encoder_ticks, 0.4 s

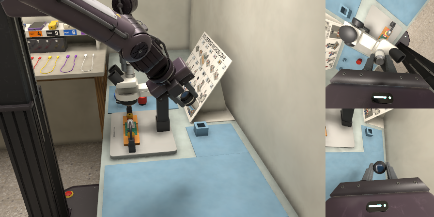R joints 86 89 -127 126 -11 -16 -172, 424 -252 278, 56 35 -75, 80 0 60, 35. L joints 96 8 -115 122 -66 -8 -40, 272 5 278, 0 0 -100, -88 -47 0, 31. Torso joints 881. Base. Camera 269 -968 655, 10 86 -49, 99 -12 -1
3028,3059,600,3486,1918,1868,89,35,3137,2136,736,3438,1297,1955,1590,31,881,0,0,2048

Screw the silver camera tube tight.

3028,3059,600,3487,1918,1867,88,18,3177,2118,705,3445,1342,1975,1189,25,882,0,0,2048
